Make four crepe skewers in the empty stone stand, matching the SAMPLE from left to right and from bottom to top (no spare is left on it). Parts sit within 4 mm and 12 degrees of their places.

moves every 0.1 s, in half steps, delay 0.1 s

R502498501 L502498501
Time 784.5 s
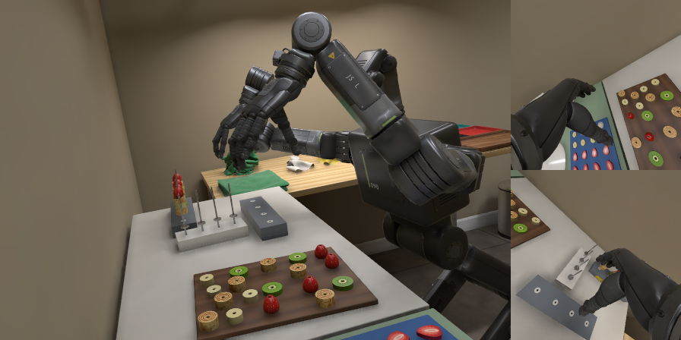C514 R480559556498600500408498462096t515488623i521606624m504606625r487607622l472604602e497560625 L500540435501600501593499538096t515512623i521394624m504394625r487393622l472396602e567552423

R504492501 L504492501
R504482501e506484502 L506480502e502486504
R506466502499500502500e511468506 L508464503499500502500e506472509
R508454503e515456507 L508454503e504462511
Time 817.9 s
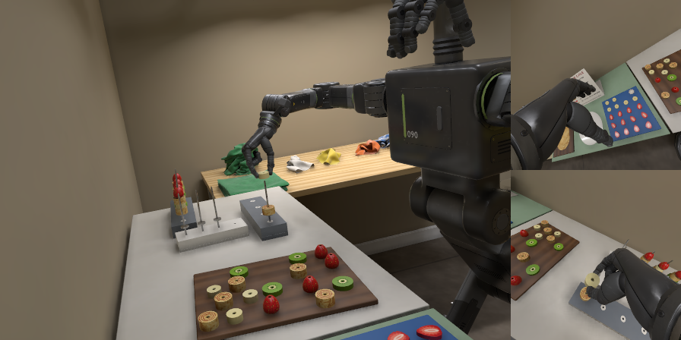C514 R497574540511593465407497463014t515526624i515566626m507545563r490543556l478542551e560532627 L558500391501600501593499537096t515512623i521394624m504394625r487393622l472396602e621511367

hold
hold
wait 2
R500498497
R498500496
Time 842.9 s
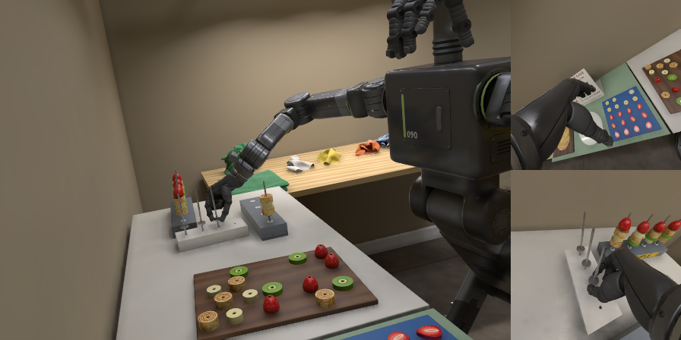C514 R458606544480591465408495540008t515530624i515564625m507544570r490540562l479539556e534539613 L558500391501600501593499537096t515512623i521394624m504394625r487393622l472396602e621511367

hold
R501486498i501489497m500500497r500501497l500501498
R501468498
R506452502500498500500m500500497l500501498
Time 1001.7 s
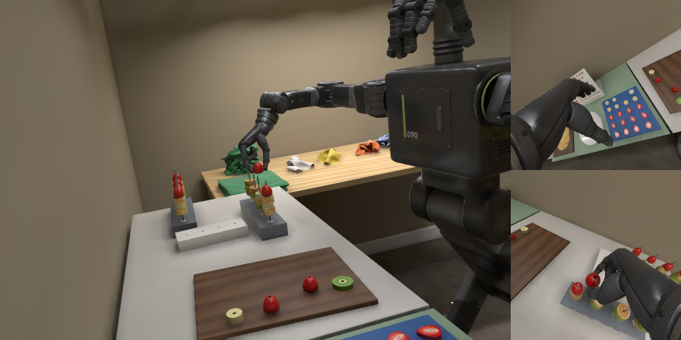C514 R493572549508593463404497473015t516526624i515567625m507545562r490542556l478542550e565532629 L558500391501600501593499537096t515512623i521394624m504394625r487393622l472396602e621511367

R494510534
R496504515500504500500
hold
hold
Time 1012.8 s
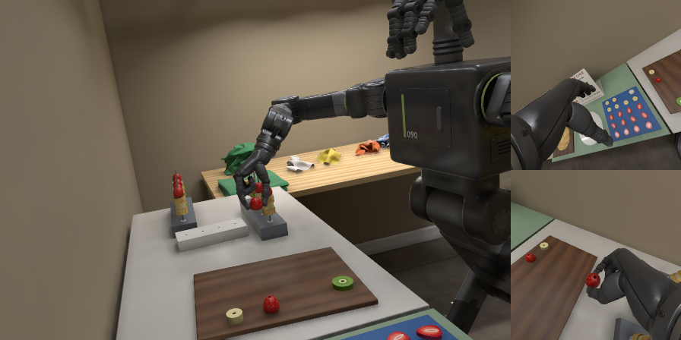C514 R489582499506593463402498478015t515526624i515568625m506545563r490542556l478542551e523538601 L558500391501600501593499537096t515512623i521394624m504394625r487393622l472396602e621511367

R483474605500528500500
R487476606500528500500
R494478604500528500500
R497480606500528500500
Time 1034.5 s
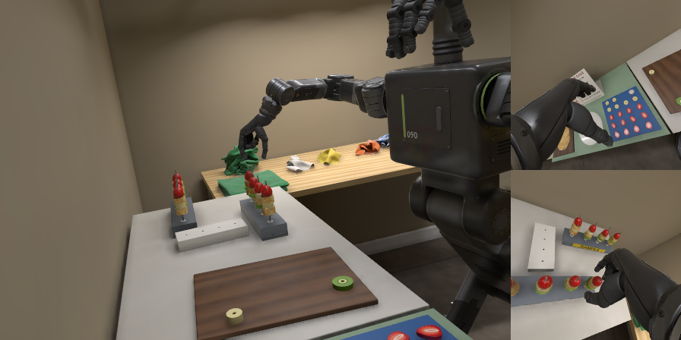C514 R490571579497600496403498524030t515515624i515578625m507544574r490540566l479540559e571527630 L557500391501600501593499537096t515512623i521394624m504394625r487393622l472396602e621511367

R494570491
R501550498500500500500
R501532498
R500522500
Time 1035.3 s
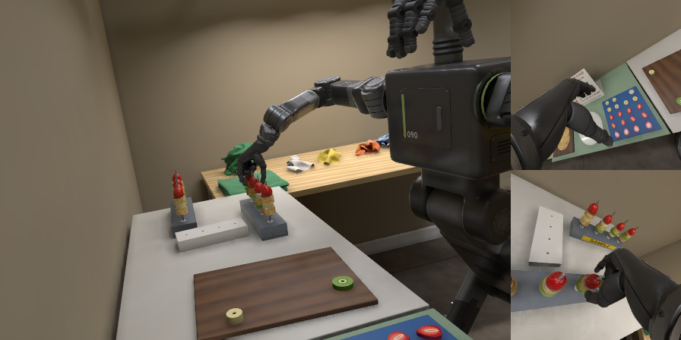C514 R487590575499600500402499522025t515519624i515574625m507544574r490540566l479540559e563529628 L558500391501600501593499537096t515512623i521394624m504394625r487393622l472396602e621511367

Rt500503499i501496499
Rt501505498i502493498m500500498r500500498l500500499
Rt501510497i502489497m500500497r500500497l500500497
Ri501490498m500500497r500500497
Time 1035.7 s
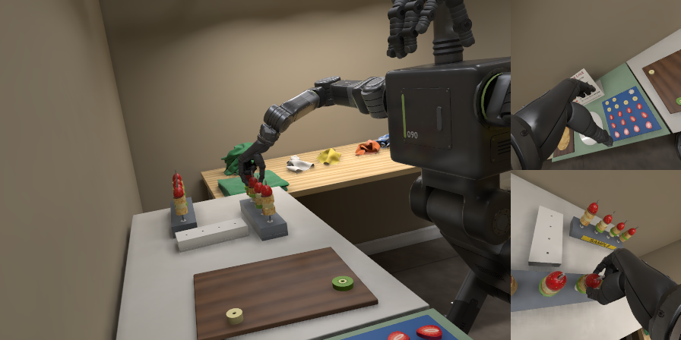C514 R487590576499600501402498522016t515524624i516567625m507544573r490540566l479540559e563529628 L558500391501600501593499537096t515512623i521394624m504394625r487393622l472396602e621511367

Rt501511498m500500497r500500497l501500498
Rm500500497r500500497l501501498
Ri501490497m500500497r500500497l501501498
Rm500500497r500500497l500500498
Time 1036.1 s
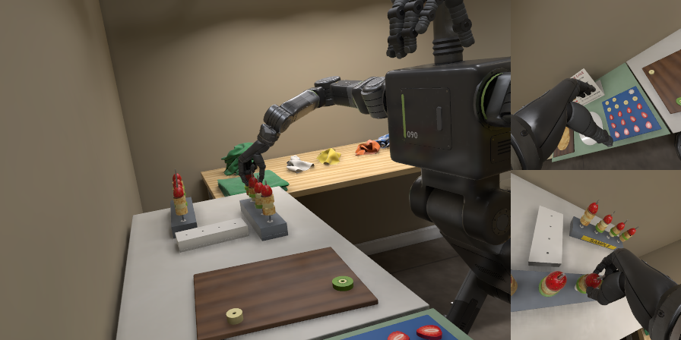C514 R487590576499600500402498522015t515525624i515567625m507544569r490540562l479540555e563529628 L558500391501600501593499537096t515512623i521394624m504394625r487393622l472396602e621511367

Rm500500497r500500497l500500498
hold
Rm500500497r500501498l500501498
hold
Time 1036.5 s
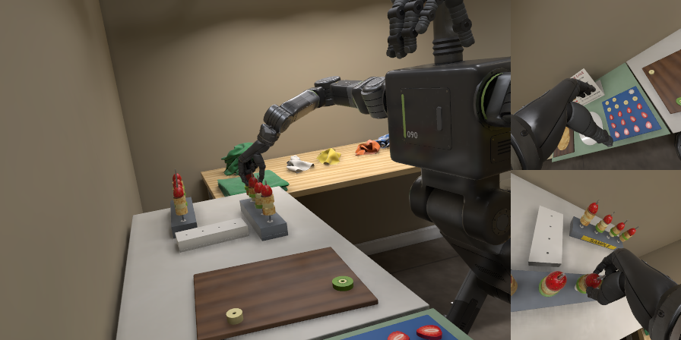C514 R487590576499600500402498522015t515525624i515567625m507544565r490540558l479540553e563529628 L558500391501600501593499537096t515512623i521394624m504394625r487393622l472396602e621511367

hold
Rm500501499r499501499l500501499
R500498500
hold
Rr500502499
hold
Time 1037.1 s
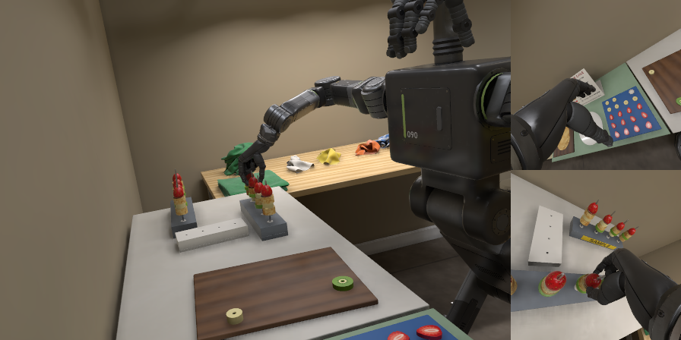C514 R487590576499600500402498522016t515525624i515567625m507545563r490543556l478542551e563528628 L558500391501600501593499537096t515512623i521394624m504394625r487393622l472396602e621511367

hold
R504498498
R508498499t501508498i501492498
Rt500503500i500497500
R503500500t500499500i500501500
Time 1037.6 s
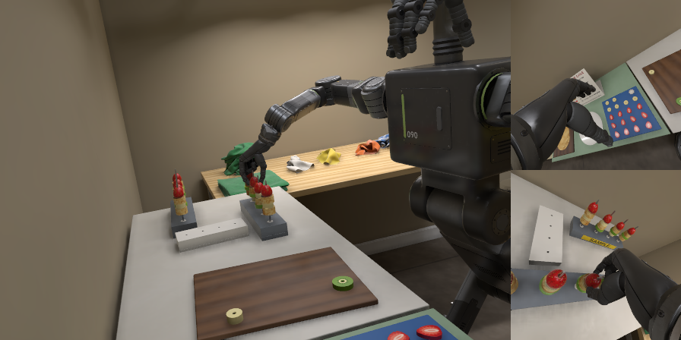C514 R488590576499600501402498522016t515525624i515567625m507545563r490543556l478542551e564528628 L558500391501600501593499537096t515512623i521394624m504394625r487393622l472396602e621511367

R500502500t500499500i500501500
Rt500498500i500502500
Rt500498500i500502500
Rt500495500i500505500m500500502r500499501l500499501
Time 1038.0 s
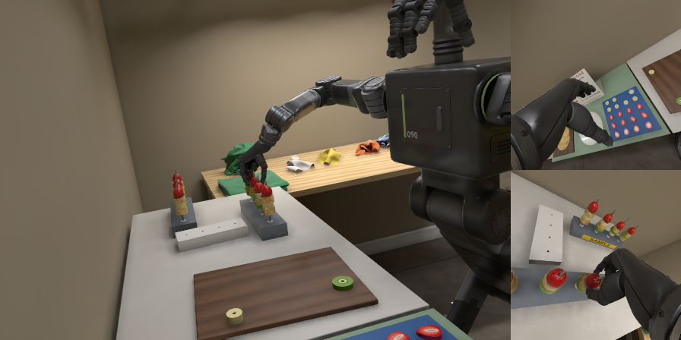C514 R488590576499600501402498522019t515523624i515569625m507545563r490543556l478542551e564528629 L558500391501600501593499537096t515512623i521394624m504394625r487393622l472396602e621511367

Ri500505500m500499506r500499502
Rm500498507r500498506l501498505
Ri500502500m499499507r500499504l500499504
Rm499500505r500499507l501499506
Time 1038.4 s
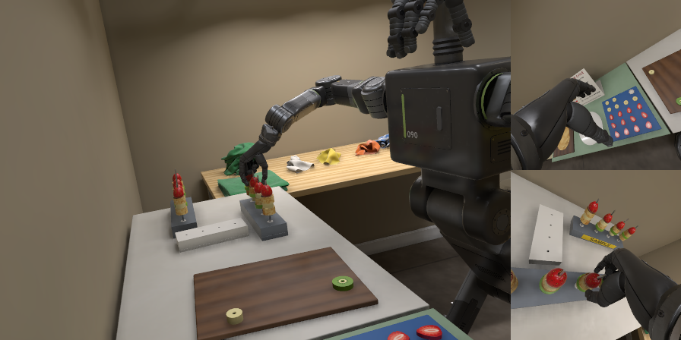C514 R488590576499600501402498522025t515519624i515574625m507543569r490541560l479540554e564528629 L558500391501600501593499537096t515512623i521394624m504394625r487393622l472396602e621511367

Rm500501504r500499505
Rr500499503l501499503
Rm500500501r500500501
Rr500500501l500500501
R498494499
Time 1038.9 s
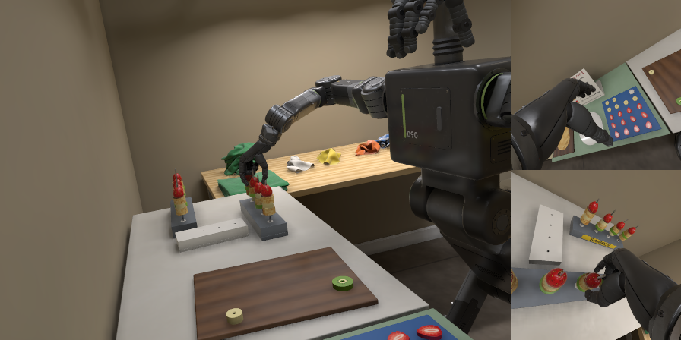C514 R488590576499600500402498522026t515518624i515575625m506544574r490540565l479539559e564528629 L558500391501600501593499537096t515512623i521394624m504394625r487393622l472396602e621511367

R500474500
R500448500
R502422507
R505404514e516504505
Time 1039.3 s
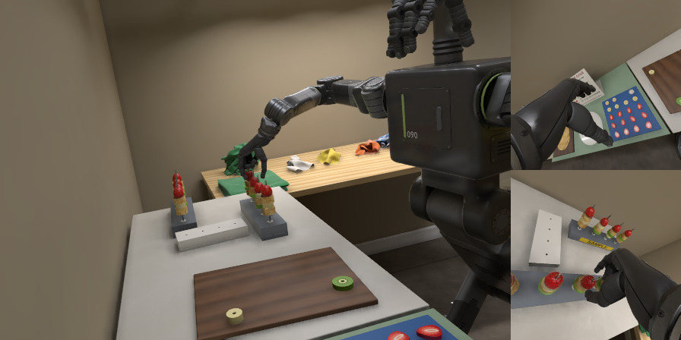C514 R488583576498600500402498522026t515518624i515575625m506543574r490540566l479539560e565528629 L558500391501600501593499537096t515512623i521394624m504394625r487393622l472396602e621511367

R506398525
R507400533
R508420542
R509442544
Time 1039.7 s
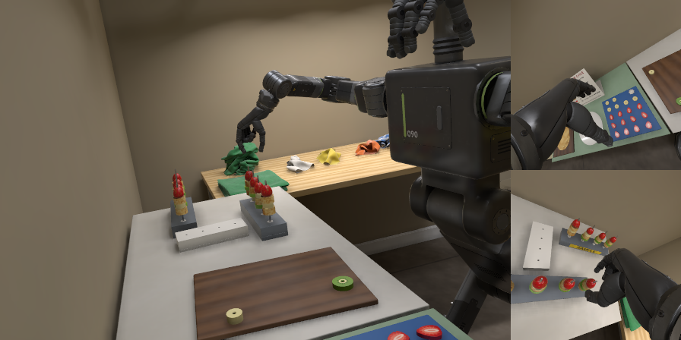C514 R490561582498600500402498522026t515518624i515575625m506543574r490540566l479539560e569528630 L558500391501600501593499537096t515512623i521394624m504394625r487393622l472396602e621511367

R508470539
R507490530
R502498517
R499500504
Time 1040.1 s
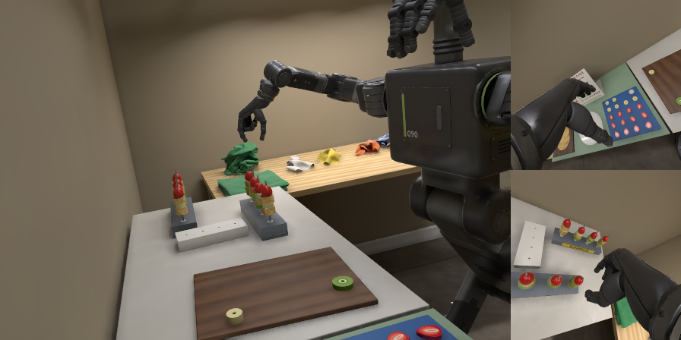C514 R492556590498600500402498522026t515518624i515575625m506543574r490540566l479539560e575527631 L558500391501600501593499537096t515512623i521394624m504394625r487393622l472396602e621511367

hold
hold
hold
hold
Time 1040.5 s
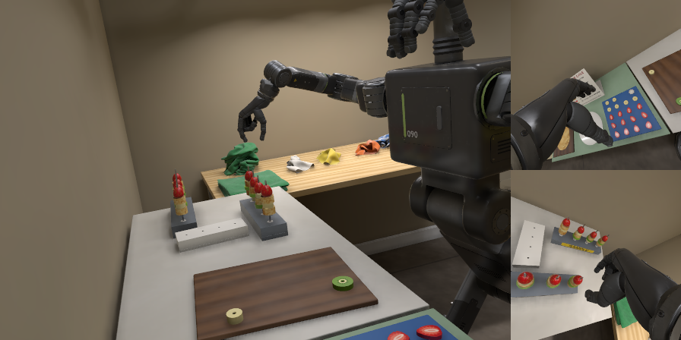C514 R492556591499600500402498522026t515518624i515575625m506543574r490540566l479539560e576527631 L558500391501600501593499537096t515512623i521394624m504394625r487393622l472396602e621511367

hold
hold
hold
hold
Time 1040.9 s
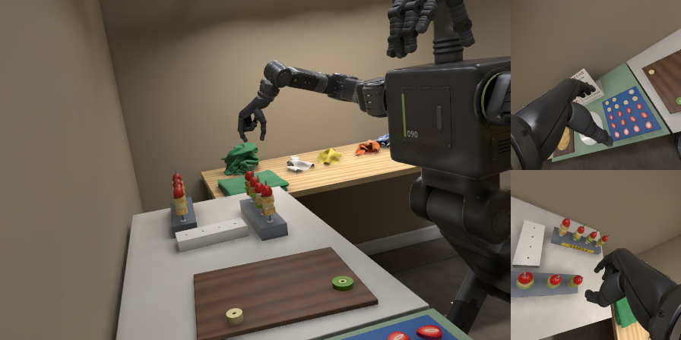C514 R492556590499600500402498522026t515518624i515575625m506543574r490540566l479539560e576527631 L558500391501600501593499537096t515512623i521394624m504394625r487393622l472396602e621511367

done
